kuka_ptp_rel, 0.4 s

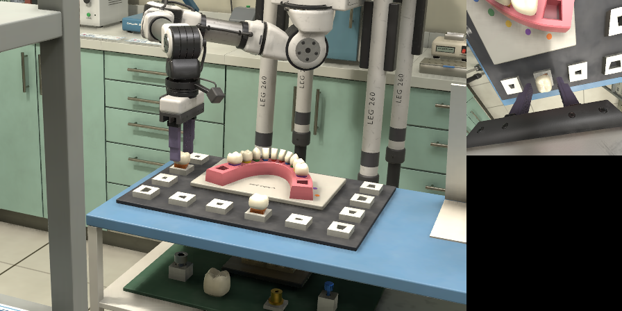R joints 58 99 -86 103 -81 91 -50, 738 -50 52, 1 0 -100, 100 9 1, 48. Torso joints 581. Camera 2031 738 554, -84 -44 -32, -47 88 3

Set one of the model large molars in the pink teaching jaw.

PTP_REL {A1 0.05, A2 -0.58, A3 -0.76, A4 0.21, A5 -0.74, A6 -0.64, A7 0.04}
